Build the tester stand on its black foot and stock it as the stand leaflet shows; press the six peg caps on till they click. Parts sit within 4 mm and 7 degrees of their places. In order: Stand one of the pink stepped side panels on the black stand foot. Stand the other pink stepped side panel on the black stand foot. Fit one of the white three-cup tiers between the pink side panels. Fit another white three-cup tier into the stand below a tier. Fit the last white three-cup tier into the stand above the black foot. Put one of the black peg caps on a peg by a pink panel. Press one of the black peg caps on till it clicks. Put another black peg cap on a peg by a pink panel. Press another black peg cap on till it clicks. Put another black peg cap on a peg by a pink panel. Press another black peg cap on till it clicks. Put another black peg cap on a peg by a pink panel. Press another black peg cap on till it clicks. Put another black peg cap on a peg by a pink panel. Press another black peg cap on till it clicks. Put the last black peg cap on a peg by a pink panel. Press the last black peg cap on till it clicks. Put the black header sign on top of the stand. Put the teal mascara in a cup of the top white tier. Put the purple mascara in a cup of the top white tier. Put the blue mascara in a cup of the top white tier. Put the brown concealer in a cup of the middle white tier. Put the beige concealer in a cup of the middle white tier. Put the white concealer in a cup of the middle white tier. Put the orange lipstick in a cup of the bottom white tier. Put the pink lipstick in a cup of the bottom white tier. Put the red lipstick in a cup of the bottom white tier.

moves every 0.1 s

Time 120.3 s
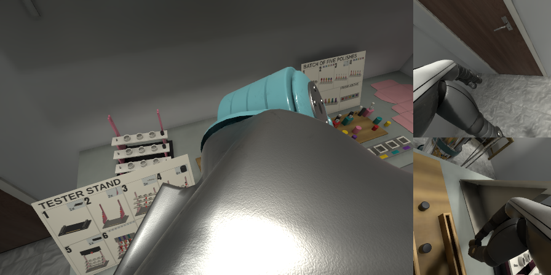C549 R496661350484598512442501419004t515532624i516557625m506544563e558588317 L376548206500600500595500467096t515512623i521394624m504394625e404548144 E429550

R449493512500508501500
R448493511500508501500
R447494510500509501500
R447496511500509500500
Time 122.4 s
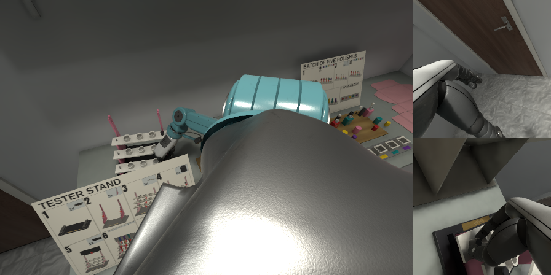C549 R452666361487598516424500435004t517532624i516557625m506545563e526598327 L376548206500600500595500467096t515512623i521394624m504394625e404548144 E429550

hold
hold
Rt500508498i501493498
Rt500503499i500498499
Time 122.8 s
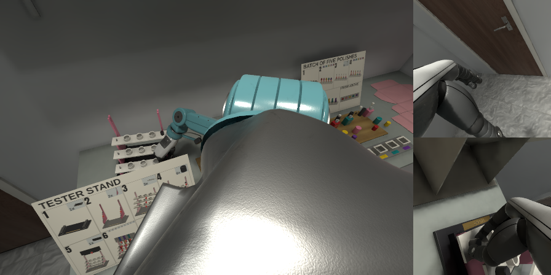C549 R452667361487598516424500435004t516532624i516558625m506545563e525598327 L376548206500600500595500467096t515512623i521394624m504394625e404548144 E429550

Rt500499500i500501500
Rt500498500i500501500
Rt500498500i500501500
Rt500498500i499502500
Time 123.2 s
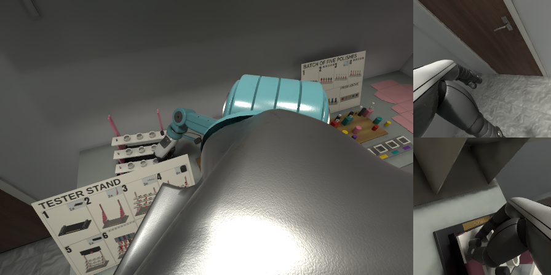C549 R452667361487598516424500435007t516530624i516559625m506545563e525598327 L376548206500600500595500467096t515512623i521394624m504394625e404548144 E429550

Rt500495500i499507500m500500502
hold
Rt499498501i500505500m500499507
Rm500497506
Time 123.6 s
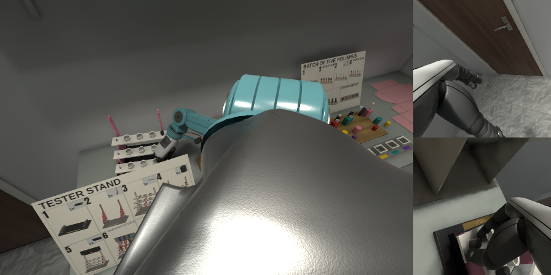C549 R452667361487598516424500435015t516526624i515566626m506545565e525598327 L376548206500600500595500467096t515512623i521394624m504394625e404548144 E429550

R500499500t499501500i500501500m500499507
R500495500m500500505
R501491500
R500489500m500500502
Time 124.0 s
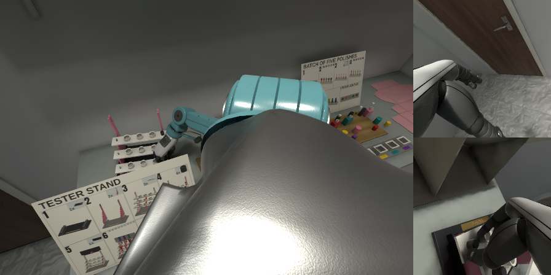C549 R452665361487598516424500435014t515527624i515567626m507543573e526597328 L376548206500600500595500467096t515512623i521394624m504394625e404548144 E429550

R497490498
R491494494
R487499490
R489502491
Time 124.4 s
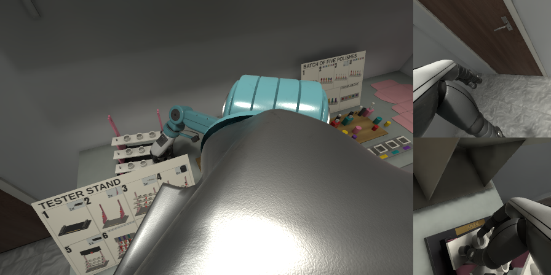C549 R449662358487598516424500435013t515527624i515567626m507543574e526598328 L376548206500600500595500467096t515512623i521394624m504394625e404548144 E429550

R494504495
R498506498
R500508499
R501509499
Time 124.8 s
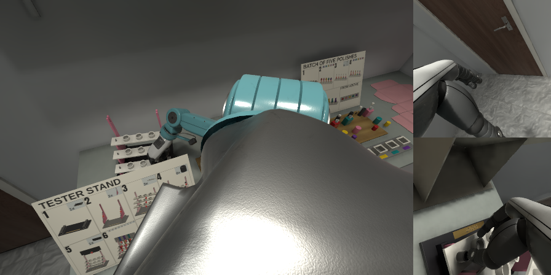C549 R447663357487598516424500435013t514527624i515567626m507543574e525598327 L376548206500600500595500467096t515512623i521394624m504394625e403548144 E429550

R501509500t501499501
R501509500
Rt502499501
hold
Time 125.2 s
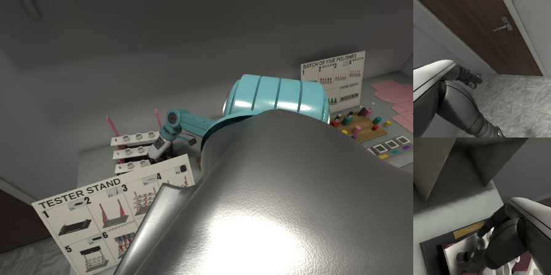C549 R447664357487598517424501435013t514527624i515567626m507543574e524598327 L376548206500600500595500467096t515512623i521394624m504394625e403548144 E429550

hold
R501501500t503499501
R503493501499501500500t503498501
R506482505499505501500t503499501
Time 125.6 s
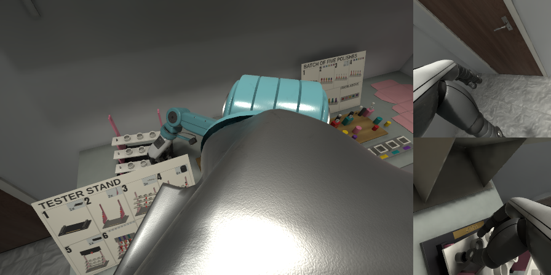C549 R448661357488598517423501437015t516525625i515567626m507543574e526598327 L376548206500600500595500467096t515512623i521394624m504394625e404548143 E429550

R510476509499510501500t500501500
R513481511500514501500
R515489513500517500500t499501499
R515493514500519500500
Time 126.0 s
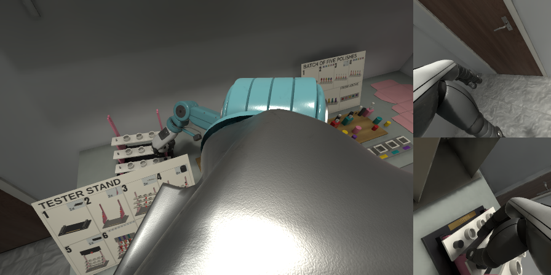C549 R454654362491598519411501455014t516526624i515567626m507543574e534596326 L376548206500600500595500467096t515512623i521394624m504394625e404548144 E429550

R516495514500519500500
R516495513500519500500t499500500
R516496513500519500500e511504486
R515496513500519500500
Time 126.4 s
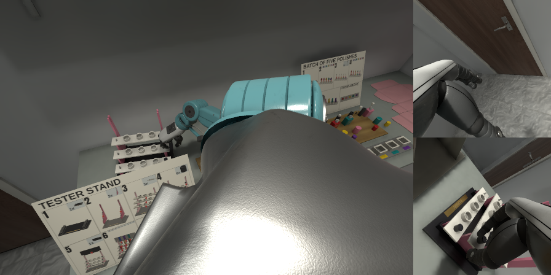C549 R461653368496598520402500481014t515526624i515567626m507543574e539597322 L376548206500600500595500467096t515512623i521394624m504394625e404548144 E429550

R515497513500519500500
R515497513500519500500
R516497511501519500500
R517499510501519500500
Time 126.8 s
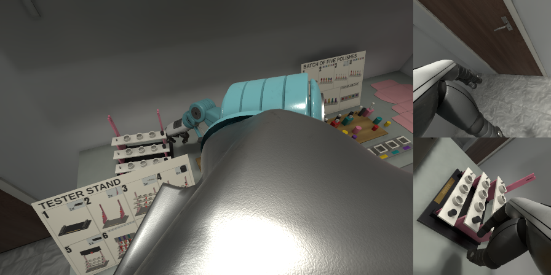C549 R468651373502598521400500509014t515526624i515567626m507543574e542599316 L376548206500600500595500467096t515512623i521394624m504394625e404548144 E429550

R517500509500519500500
R517501508500519500500
R517503506500519500500
R518505505500519500500
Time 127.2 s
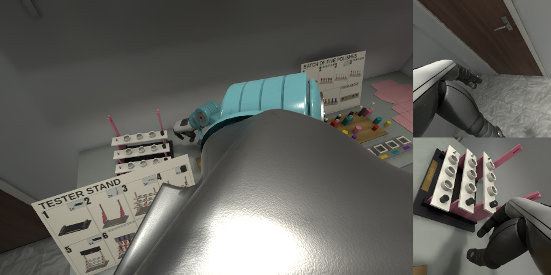C549 R475652376507598519407500536014t515526624i515567626m507543574e543602309 L376548206500600500595500467096t515512623i521394624m504394625e404548144 E429550

R518506505500519499500
R519508503501519499500
R519509500501519500500
R520511497500519500500
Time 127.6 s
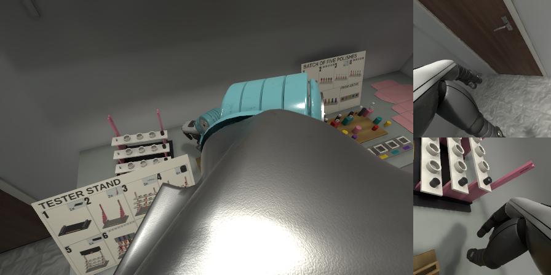C549 R484655377512598517420500561014t515526624i515567626m507543574e541605300 L376548206500600500595500467096t515512623i521394624m504394625e404548144 E429550

R520513496500519500500e499504480
R521515495500519500500e503501483
R522516493500518499500e503501483
R523519489500519499500e503501481
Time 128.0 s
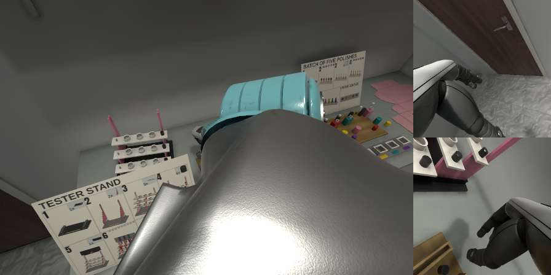C549 R493662374517598512440500580014t515526624i515567626m507543574e541606292 L376548206500600500595500467096t515512623i521394624m504394625e404548144 E429550

R523520487500518500500e505499482
R518517489501515500500e505498487
R513513492500510500500e504498493
R506507496500505500500e502499497
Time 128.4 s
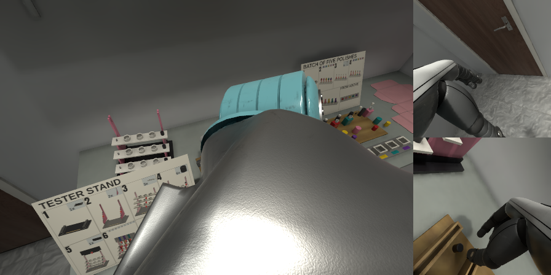C549 R500668370518598509456500590014t515526624i515567626m507543574e543606286 L376548206500600500595500467096t515512623i521394624m504394625e404548144 E429550

Re501500499
hold
hold
hold
R500506500e501500503
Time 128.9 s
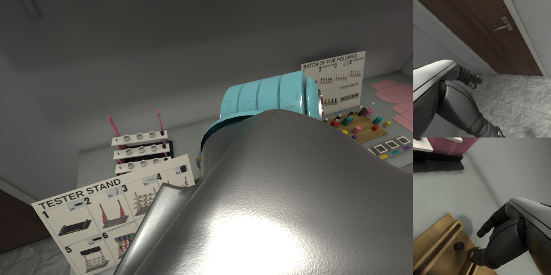C549 R500669370518598509457500590014t515526624i515567626m507543574e543606286 L376548206500600500595500467096t515512623i521394624m504394625e404548144 E429550

R500512500e501499505
R500519501e501499509
R499522502e501499511
R499520500e500499510
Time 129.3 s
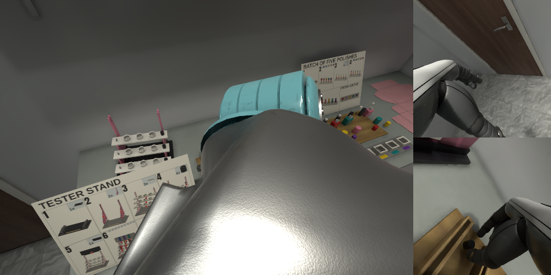C549 R500677370519598509457500590014t515526624i515567626m507543574e544606289 L376548206500600500595500467096t515512623i521394624m504394625e404548144 E429550

R499514500e500499507
R500507500e500500504
Re500500501
hold
hold
